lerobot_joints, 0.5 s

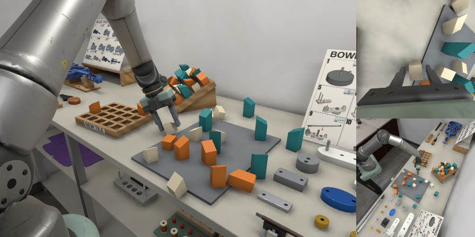R joints 38 48 7 88 -34 52 28, 478 -385 35, -23 -28 -93, -58 -73 36, 54. Torso joints 544. Base. Camera -256 -128 406, 85 -34 -41, -38 -92 -4
{"j1.pos": 38.3, "j2.pos": 47.9, "j3.pos": 7.3, "j4.pos": 87.8, "j5.pos": -34.5, "j6.pos": 52.3, "j7.pos": 28.5, "grip.pos": 49, "t1.pos": 544.3, "forward.pos": 0.0, "left.pos": 0.0, "turn_left.pos": 0.0}

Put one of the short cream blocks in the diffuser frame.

{"j1.pos": 38.9, "j2.pos": 47.3, "j3.pos": 7.8, "j4.pos": 87.7, "j5.pos": -33.6, "j6.pos": 52.7, "j7.pos": 27.9, "grip.pos": 19, "t1.pos": 544.4, "forward.pos": 0.0, "left.pos": 0.1, "turn_left.pos": 0.0}
